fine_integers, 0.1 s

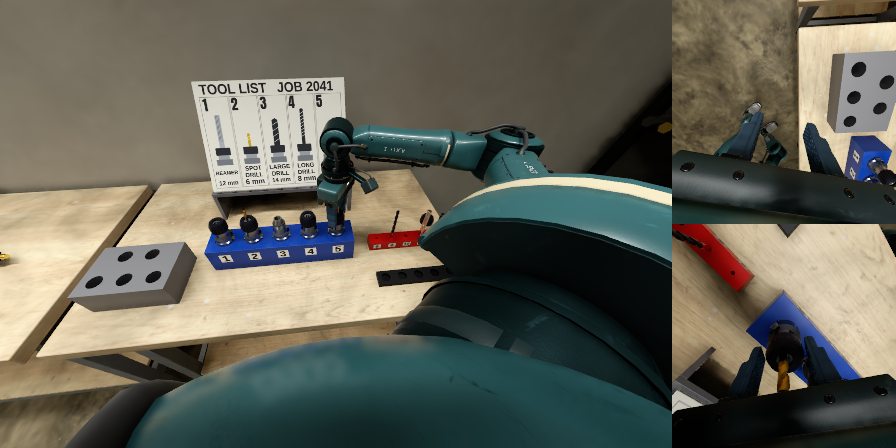R 412 -327 939, 0 0 -100, -43 90 0, 49. L 493 266 1052, 0 0 -100, 64 -77 0, 50. Base. Head -40 46. Camera 91 -52 1342, 53 -45 -72, -64 -76 0
41247,-32679,93876,-6942,30630,-38,4930,49274,26611,105210,-29510,-10740,-18,4985,0,0,0,-7004,7984

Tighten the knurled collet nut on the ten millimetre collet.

41274,-32692,93872,-6921,30645,-58,930,49282,26610,105218,-29521,-10746,-47,4985,-1,0,3,-6994,7984
